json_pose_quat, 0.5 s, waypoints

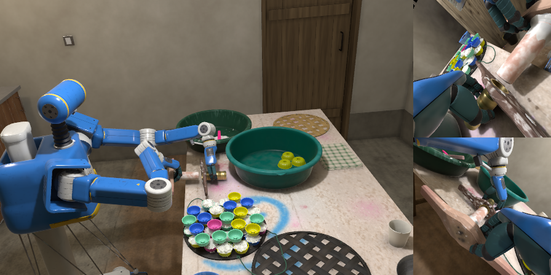R 475 24 67, -2 11 -99, 100 -1 -2, 15, tips 18 25 125, 22 55 126, 5 54 125. L 669 39 35, 10 -1 -99, 14 99 0, 38, tips 15 -20 124, 21 -73 125, 4 -73 125. Base. Camera 383 -1433 1007, 16 88 -45, 97 -22 -8
{"right": {"position": [0.475, 0.024, 0.067], "rotation": [0.046, -0.711, -0.700, -0.035], "gripper": 0.015, "thumb": [0.018, 0.025, 0.125], "index": [0.022, 0.055, 0.126], "middle": [0.005, 0.054, 0.125]}, "left": {"position": [0.669, 0.039, 0.035], "rotation": [0.052, 0.073, 0.996, -0.002], "gripper": 0.038, "thumb": [0.015, -0.020, 0.124], "index": [0.021, -0.073, 0.125], "middle": [0.004, -0.073, 0.125]}, "base": [0.000, 0.000, 0.000]}

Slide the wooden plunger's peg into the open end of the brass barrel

{"right": {"position": [0.483, 0.020, 0.065], "rotation": [0.045, -0.702, -0.710, -0.039], "gripper": 0.000, "thumb": [0.022, 0.061, 0.110], "index": [0.019, 0.033, 0.115], "middle": [0.005, 0.043, 0.119]}, "left": {"position": [0.669, 0.039, 0.036], "gripper": 0.023, "thumb": [0.018, -0.054, 0.113], "index": [0.020, -0.050, 0.118], "middle": [0.005, -0.060, 0.121]}}
